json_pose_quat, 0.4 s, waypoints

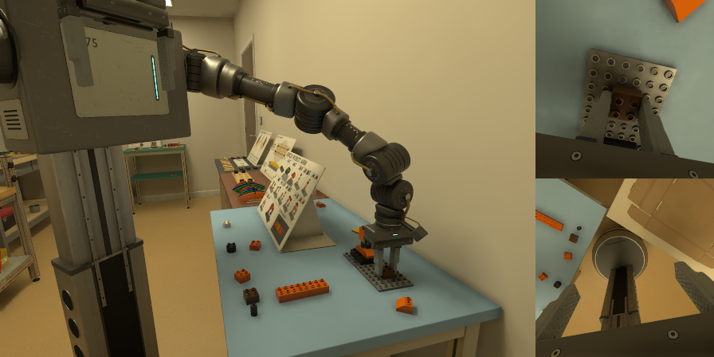R 362 -134 487, 0 0 -100, 0 -100 0, 110. L 623 342 29, -1 0 -100, -71 -70 0, 31. Camera 739 -378 439, -53 81 -23, 84 54 -3
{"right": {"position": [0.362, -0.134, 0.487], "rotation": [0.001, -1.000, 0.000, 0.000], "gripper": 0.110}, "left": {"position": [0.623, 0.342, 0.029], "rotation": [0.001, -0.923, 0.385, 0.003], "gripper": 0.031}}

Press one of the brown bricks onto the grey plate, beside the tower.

{"right": {"position": [0.363, -0.133, 0.486], "rotation": [0.000, -1.000, 0.001, 0.000]}, "left": {"position": [0.623, 0.342, 0.021], "rotation": [0.002, -0.923, 0.385, -0.001], "gripper": 0.020}}
